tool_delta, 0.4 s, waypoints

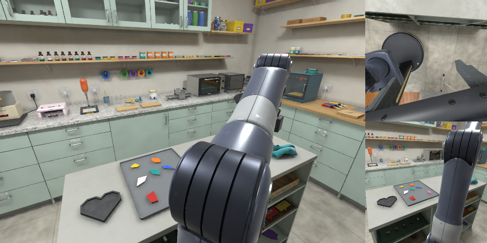R 210 267 428, 0 100 0, 66 0 75, 110. Base. Head -49 22. Camera 621, 0 38 92, 100 0 0

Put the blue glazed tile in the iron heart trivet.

R500500500 B522403516
